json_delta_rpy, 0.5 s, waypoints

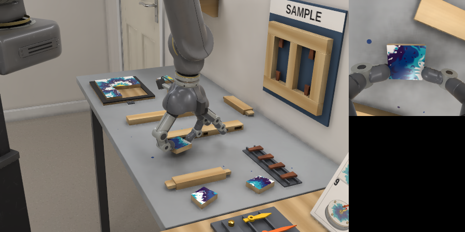R 279 -342 854, 6 12 -99, 93 -36 1, 44, tips 0 -36 159, 30 125 157, 0 31 161, -30 126 156. Base. Camera -577 -792 1355, 80 44 -40, 48 -88 0

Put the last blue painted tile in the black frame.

{"arm": {"position": {"x": 93.1, "y": 100.9, "z": 55.4}, "rotation": {"roll": -12.3, "pitch": -8.8, "yaw": -4.8}, "grip": 0.19, "thumb": {"thumb_x": 0.0, "thumb_y": 12.2, "thumb_z": -5.5}, "index": {"index_x": 0.0, "index_y": 0.6, "index_z": -0.3}, "middle": {"middle_x": 0.0, "middle_y": -17.2, "middle_z": -7.5}, "ring": {"ring_x": 0.0, "ring_y": 0.4, "ring_z": -0.3}}, "base": {"forward": 0.1, "left": 0.0, "turn_left": 0.0}}
